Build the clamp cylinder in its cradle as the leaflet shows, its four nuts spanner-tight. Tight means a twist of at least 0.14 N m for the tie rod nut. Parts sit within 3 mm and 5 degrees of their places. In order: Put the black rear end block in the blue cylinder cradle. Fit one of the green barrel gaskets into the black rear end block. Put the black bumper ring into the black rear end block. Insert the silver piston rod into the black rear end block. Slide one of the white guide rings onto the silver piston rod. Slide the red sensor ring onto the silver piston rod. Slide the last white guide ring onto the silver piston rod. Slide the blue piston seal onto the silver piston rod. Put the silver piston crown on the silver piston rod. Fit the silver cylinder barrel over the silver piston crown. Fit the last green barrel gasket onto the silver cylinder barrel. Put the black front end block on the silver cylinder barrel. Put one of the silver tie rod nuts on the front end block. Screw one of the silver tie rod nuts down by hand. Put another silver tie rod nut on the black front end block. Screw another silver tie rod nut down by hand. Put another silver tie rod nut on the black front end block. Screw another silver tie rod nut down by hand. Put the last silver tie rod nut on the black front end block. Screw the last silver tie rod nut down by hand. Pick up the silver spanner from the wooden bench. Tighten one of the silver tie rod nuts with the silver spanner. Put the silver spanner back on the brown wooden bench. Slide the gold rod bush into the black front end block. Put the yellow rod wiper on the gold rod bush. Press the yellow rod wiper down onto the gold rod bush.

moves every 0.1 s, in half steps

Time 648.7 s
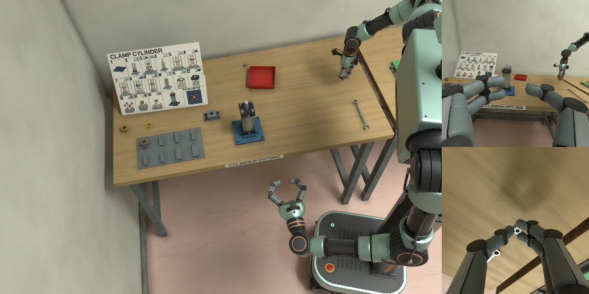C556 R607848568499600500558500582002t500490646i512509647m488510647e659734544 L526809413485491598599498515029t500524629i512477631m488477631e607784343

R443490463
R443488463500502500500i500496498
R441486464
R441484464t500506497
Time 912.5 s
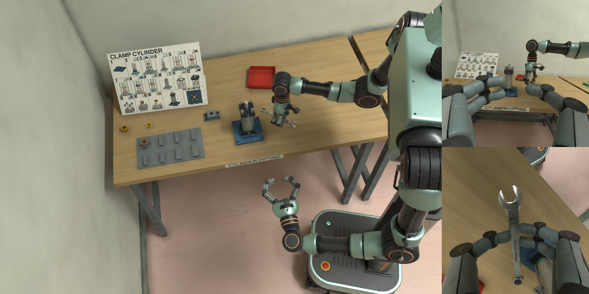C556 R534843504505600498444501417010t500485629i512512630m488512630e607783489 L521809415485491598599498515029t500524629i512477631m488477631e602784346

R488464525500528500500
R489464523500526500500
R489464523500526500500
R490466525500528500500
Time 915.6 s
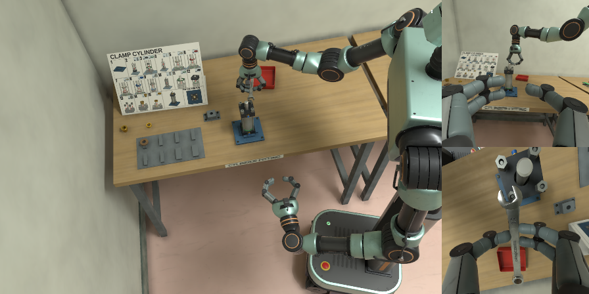C556 R501817527501600494400501508010t500485629i512512630m488512630e576764505 L521809415485491598599498515029t500524629i512477631m488477631e602784346

hold
R502498499
R500500500502502499500
R498502501t500506497i500496499m500495497
R498502501501502502500
R500504500
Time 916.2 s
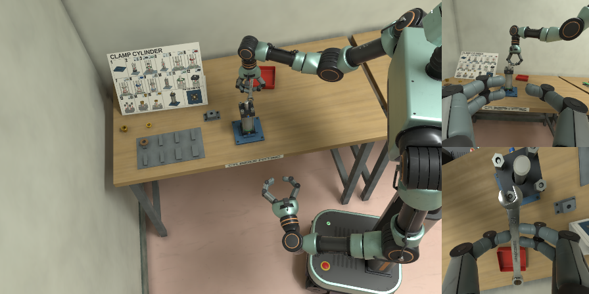C556 R501818527501600494400501509010t500486629i512512631m488512630e575764505 L521809415485491598599498515029t500524629i512477631m488477631e602784346

R502504499501502502500
R500502500
hold
hold
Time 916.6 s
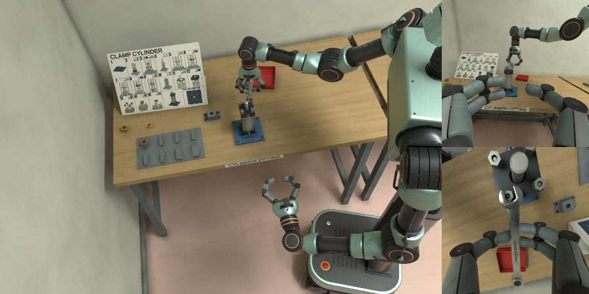C556 R500819527500600495401500510010t500486629i512512631m488512630e575764505 L521809415485491598599498515029t500524629i512477631m488477631e602784346

R502498499
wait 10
Ri500495497
hold
hold
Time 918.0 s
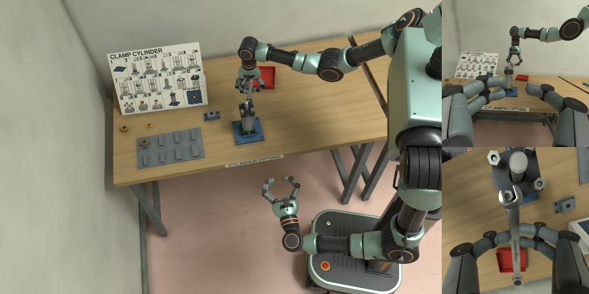C556 R500819527500600495401500510010t500486629i512512631m488512630e575764505 L521809415485491598599498515029t500524629i512477631m488477631e602784346

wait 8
R504498499
R506496500
hold
hold
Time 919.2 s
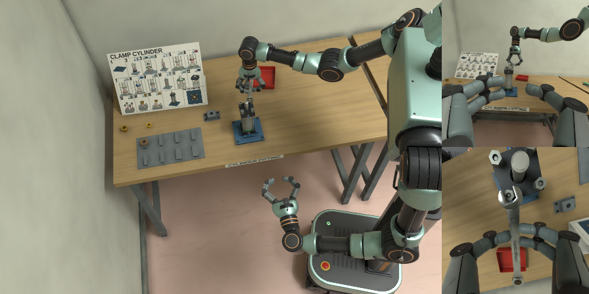C556 R501819527500600495401500510010t500486629i512512631m488512630e576764505 L521809415485491598599498515029t500524629i512477631m488477631e602784346

hold
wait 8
R502498499
R502500499
R504502499
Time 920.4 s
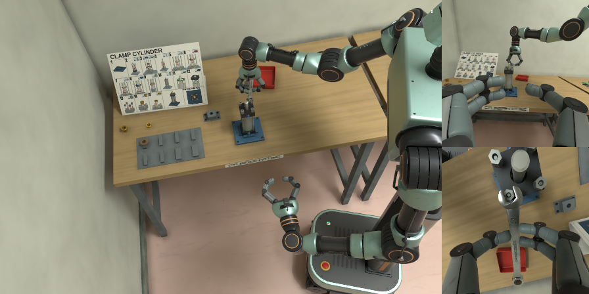C556 R501819527500600495401500510010t500486629i512512631m488512630e576764505 L521809415485491598599498515029t500524629i512477631m488477631e602784346

hold
R504500499
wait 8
R504498499
hold
hold
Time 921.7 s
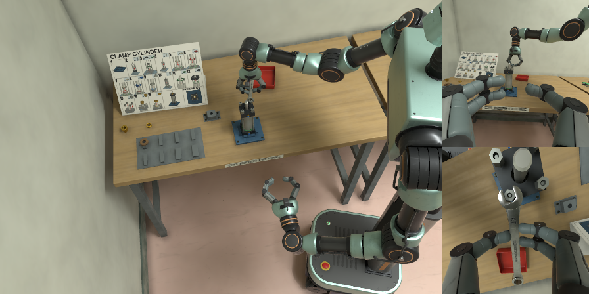C556 R501820527500600495401500510010t500486629i512512631m488512630e576764505 L521809415485491598599498515029t500524629i512477631m488477631e602784346

R504496499
hold
hold
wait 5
R504498499
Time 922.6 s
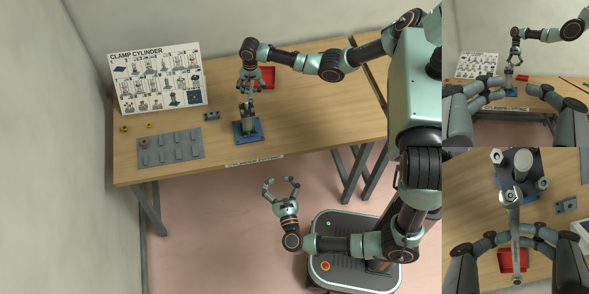C556 R501820527500600495401500510010t500486629i512512631m488512630e576765505 L521809415485491598599498515029t500524629i512477631m488477631e602784346

hold
R504500499
R502500499
R503500501
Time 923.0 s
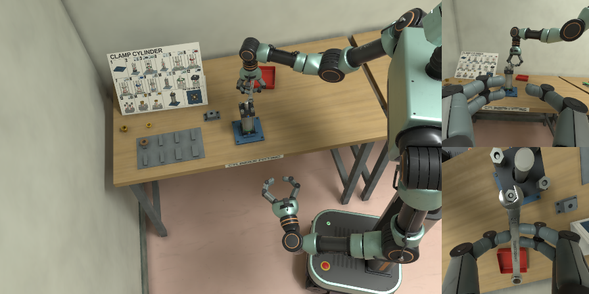C556 R501821527500600495401500510010t500486629i512512631m488512630e577765505 L521809415485491598599498515029t500524629i512477631m488477631e602784346

R502500499
R502502499
R502504499
hold
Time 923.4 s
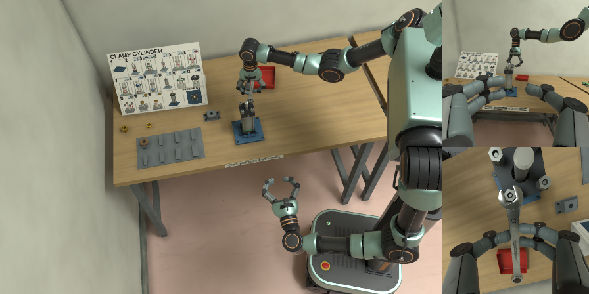C556 R501821527500600495401500510010t500486629i512512630m488512630e576765505 L521809415485491598599498515029t500524629i512477631m488477631e602784346

R504502501
hold
hold
R502498499
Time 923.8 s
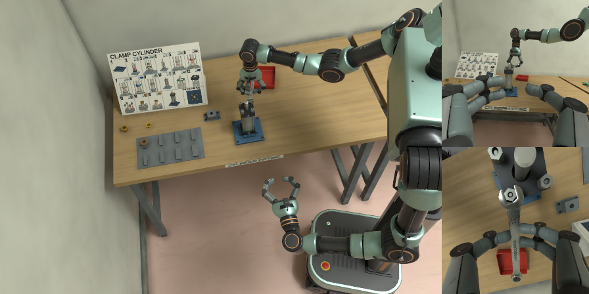C556 R501822527500600495401500510010t500486629i512512630m488512630e577765505 L521809415485491598599498515029t500524629i512477631m488477631e602784346

hold
hold
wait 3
Rt500508495i500493497m500493496
Rt500509494i500492497m500492496
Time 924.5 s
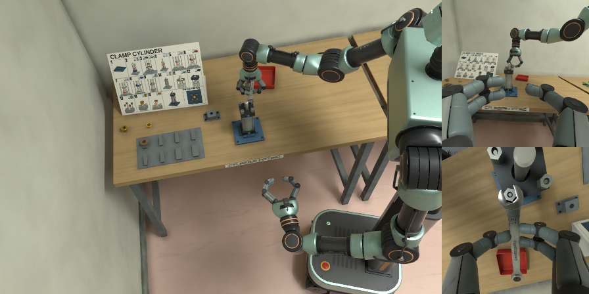C556 R501822527500600495401500510010t500486629i512512630m488512630e576765505 L521809415485491598599498515029t500524629i512477631m488477631e602784346

R504498499503502501500t500510494i500491497m500491496
R506498498503504501500t500509495
R508496499500506500500
R508496499500508500500
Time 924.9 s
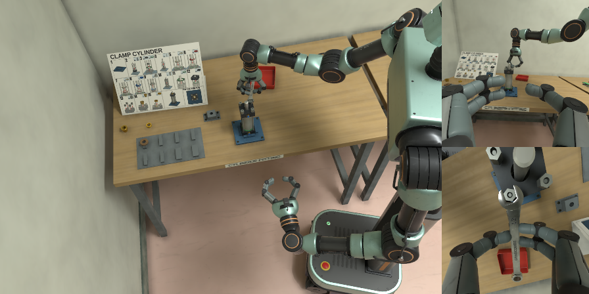C556 R502822527499600495401500513009t500486629i512512631m488511631e577765505 L521809415485491598599498515029t500524629i512477631m488477631e602784346

R508498499500512500500
R509498497500514500500
R510498499500512500500
R508498499500510500500
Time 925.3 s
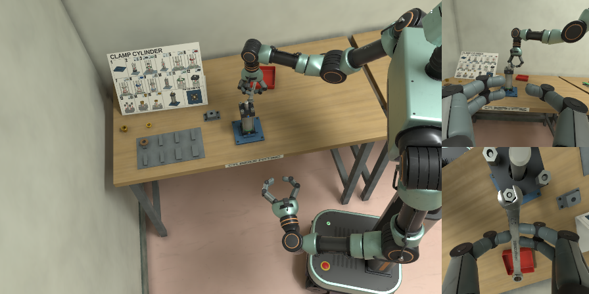C556 R503822527499600495402500521009t500486629i512512631m488511631e579766505 L521809415485491598599498515029t500524629i512477631m488477631e602784346

R506496500500508500500
R506496500500506500500
hold
hold
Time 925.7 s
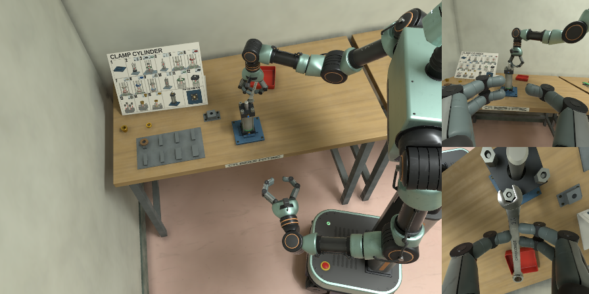C556 R503822527499600495403500526009t500486629i512512631m488512631e579767505 L521809415485491598599498515029t500524629i512477631m488477631e602784346

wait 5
R504498499
R504498499500502500500
R506498498500506500500
R507498495500508500500
R507498495500508500500
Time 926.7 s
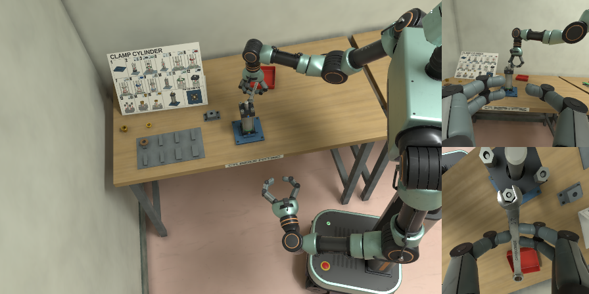C556 R504822527499600495404500529009t500486629i512512631m488512631e580767505 L521809416485491598599498515029t500524629i512477631m488477631e602784346

R505498496500508500500
R503496497500506500500
R503496497500504500500
hold
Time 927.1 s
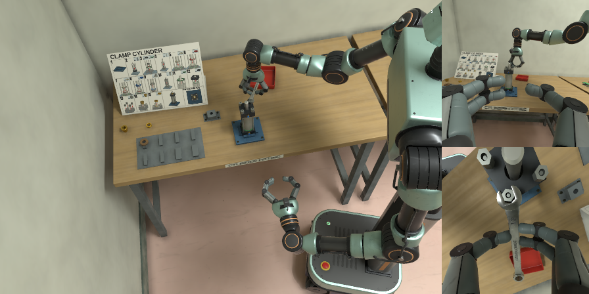C556 R504822527499600495406500533009t500486629i512511631m488512631e580768505 L521809416485491598599498515029t500524629i512477631m488477631e602784346

Rt500509495i500492496m500491494
hold
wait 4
R503496497500502500500
R505496496500504500500
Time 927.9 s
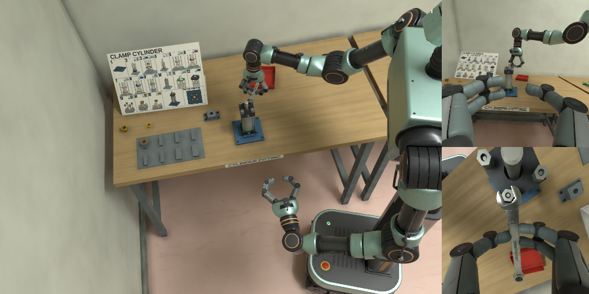C556 R504822526498600495406500534009t500486629i512511631m488512630e580768505 L521809416485491598599498515029t500524629i512477631m488477631e602784346

R508496497502506499500
R508496497502508499500
R508496497500510500500
R509496497500512500500
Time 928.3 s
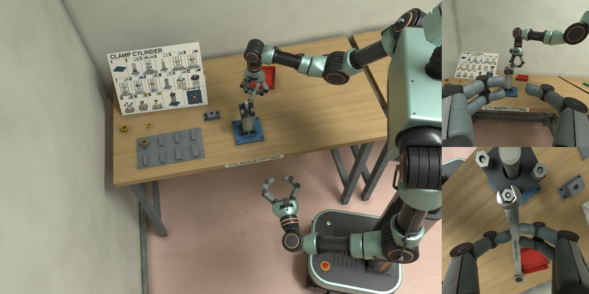C556 R505822526498600495408500540009t500486629i512511631m488512630e581768505 L521809416485491598599498515029t500524629i512477631m488477631e602784346

R509496497500512500500
R509498497500512500500
R509498497500510500500
R508498497500510500500
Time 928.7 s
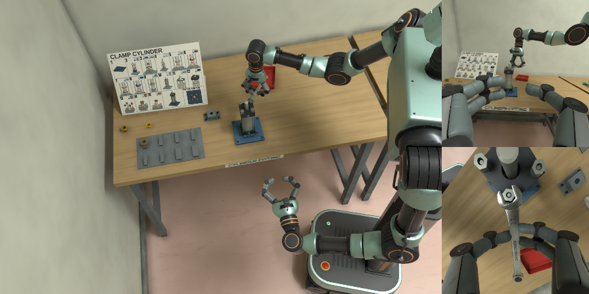C556 R506822526498600495411500546009t500486629i512512631m488511630e583769505 L521809416485491598599498515029t500524629i512477631m488477631e602784346

hold
R504496501500504500500
hold
hold
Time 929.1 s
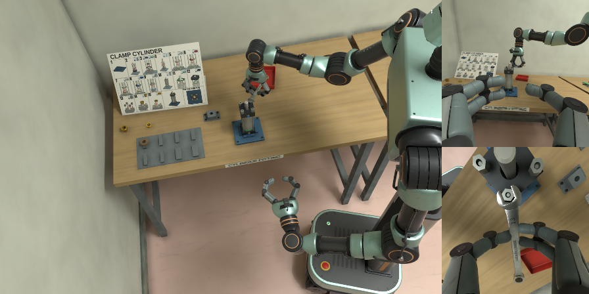C556 R506822526498600495413501549009t500486629i512511631m488512630e583769505 L521809415485491598599498515029t500524629i512477631m488477631e602784346

hold
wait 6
R504498499501504502500
R506498498501506502500
R508498497500508500500
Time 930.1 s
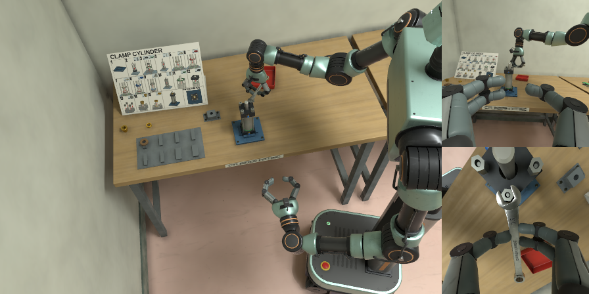C556 R506822526497600496414500552009t500486629i512511631m488512630e584770505 L521809415485491598599498515029t500524629i512477631m488477631e602784346

R508498497500510500500
R508498497500510500500
R508498497500508500500
hold
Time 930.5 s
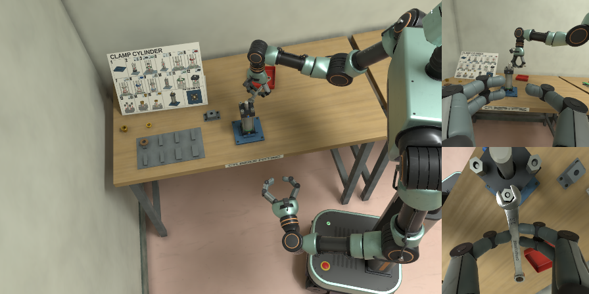C556 R507822525497600496418500557009t500486629i512511631m488512630e585770505 L521809415485491598599498515029t500524629i512477631m488477631e602784346

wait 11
R504496499500502500500
R503496497500504500500
R505496496500508500500
R507498495500512500500
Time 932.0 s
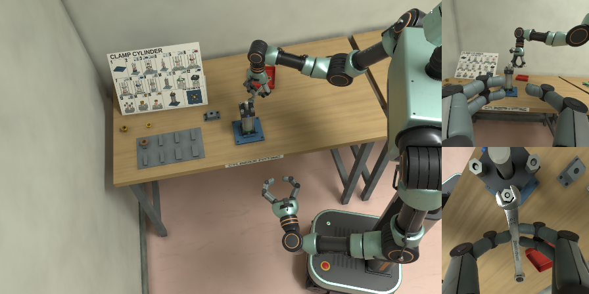C556 R507822525497600496419500559009t500486629i512511631m488512630e585771505 L521809416485491598599498515029t500524629i512477631m488477631e602784346

R507498495500514500500
R507496495500514500500
R509496495500514500500
R509498495500512500500
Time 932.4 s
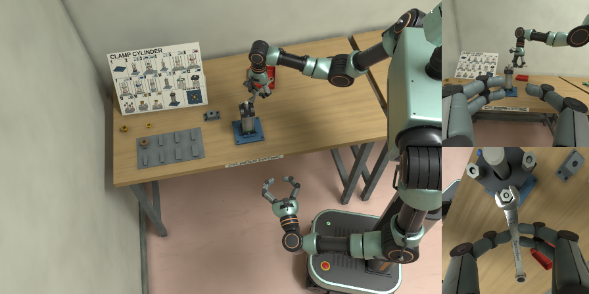C556 R508822524497600496426500567009t500486629i512511631m488512630e586771504 L521809416485491598599498515029t500524629i512477631m488477631e602784346

R507498495500508500500
R506498498502506499500
hold
R504496499500502500500
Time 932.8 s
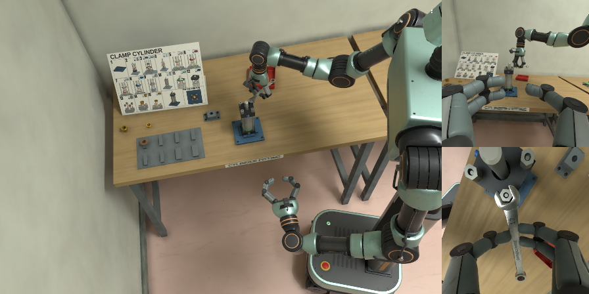C556 R508822524497600497429500570009t500486629i512511631m488512630e587772504 L521809415485491598599498515029t500524629i512477631m488477631e602784346

hold
hold
hold
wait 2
R502498499500498500500
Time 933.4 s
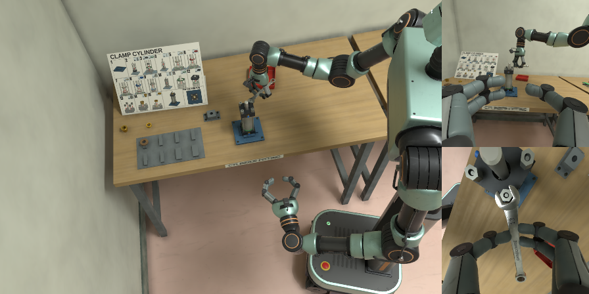C556 R508822524497600496429500570009t500486629i512511631m488512630e587772504 L521809415485491598599498515029t500524629i512477631m488477631e602784346

R503498501500496500500
R501496502500492500500
R499496503501490502500
R499496503501488502500
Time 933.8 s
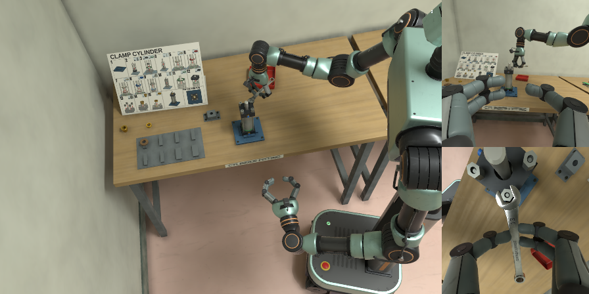C556 R508822524497600496425500566009t500486629i512511631m488512630e586771504 L521809415485491598599498515029t500524629i512477631m488477631e602784346

R501498502500488500500
R500498500500490500500
R499498498500494500500
hold
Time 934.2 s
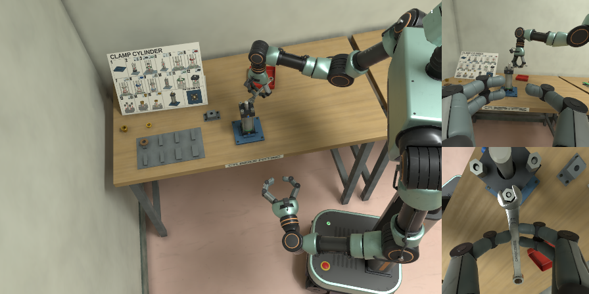C556 R508822525497600496421500561009t500486629i512511631m488511630e585771504 L521809416485491598599498515029t500524629i512477631m488477631e602784346

Rt500509496i500491495
hold
R502498499
hold
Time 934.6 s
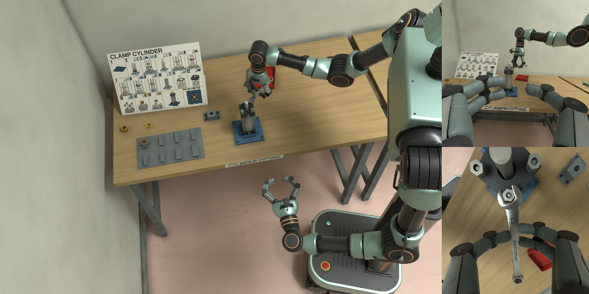C556 R508822525497600496421500561009t500485629i512511631m488511630e585771504 L521809415485491598599498515029t500524629i512477631m488477631e602784346

hold
hold
R504492499
R504486501500498500500
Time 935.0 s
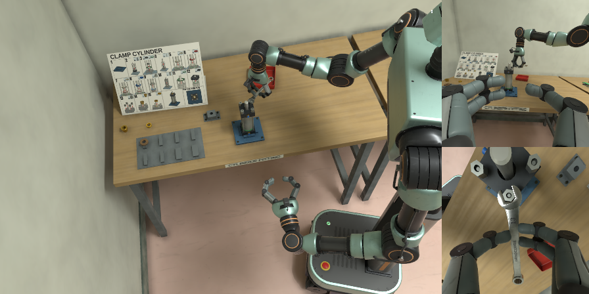C556 R508821525497600496421500561009t500485629i512511631m488511630e585771504 L521809415485491598599498515029t500524629i512477631m488477631e602784346

R503480503
R501474504500496500500
R495470504500486500500
R489466504500476500500
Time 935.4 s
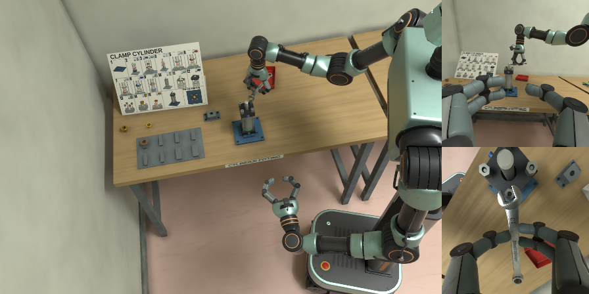C556 R507817525497600496418500557009t500485629i512511631m488511630e585770505 L521809416485491598599498515029t500524629i512477631m488477631e602784346

R485464505498472501500
R484466503498470501500
R483474500500468500500
R483486495500468500500
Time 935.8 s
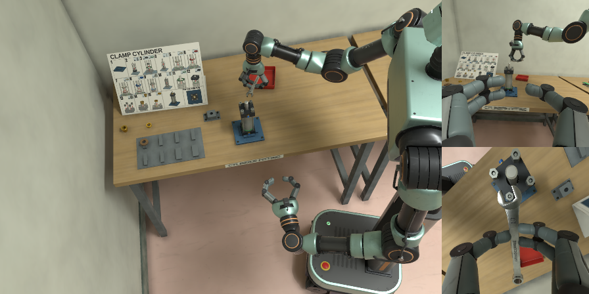C556 R503811526498600495406500535009t500485629i512511631m488511630e580767506 L521809416485491598599498515029t500524629i512477631m488477631e602784346

R484492491500470500500
R484494491501470502500
R486496490501468502500
R485498493500468500500
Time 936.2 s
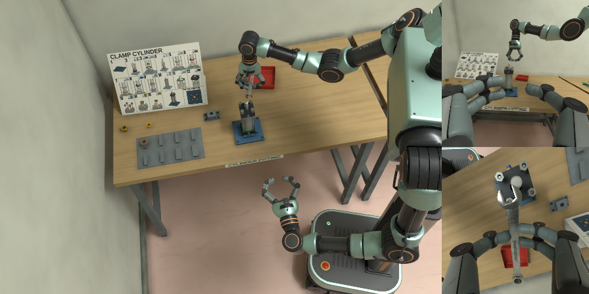C556 R500810524499600494401500513009t500485629i512511631m488511630e576764505 L521809415485491598599498515029t500524629i512477631m488477631e602784346

R485496493500470500500t500510494m500492496
R485496493500470500500
R484496491501468502500
R484496491500470500500
